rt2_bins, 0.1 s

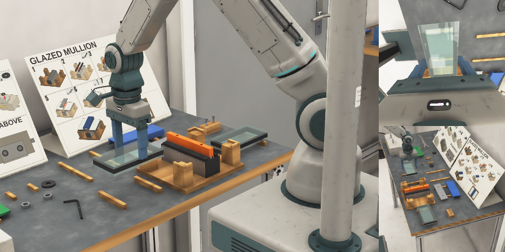R 505 143 971, 0 0 -100, 100 2 0, 80. Base. Camera -608 947 1558, 70 -62 -36, -67 -74 -3

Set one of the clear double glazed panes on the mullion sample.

0 128 124 128 128 128 116 94 128 128 128
